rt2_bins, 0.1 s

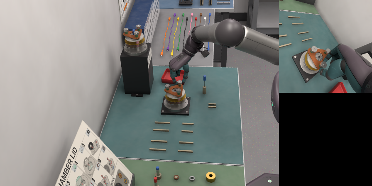R 557 -86 125, 0 0 -100, 83 56 0, 13, tips 17 26 124, 15 64 125, 7 45 69, -10 42 62, -21 41 55. Base. Camera 308 1378 1180, 23 -77 -60, -97 -23 -8

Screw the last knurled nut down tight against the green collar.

0 128 128 128 128 128 128 222 123 130 128 133 126 128 128 128 128 128 128 128 128 128 128 128 128 128
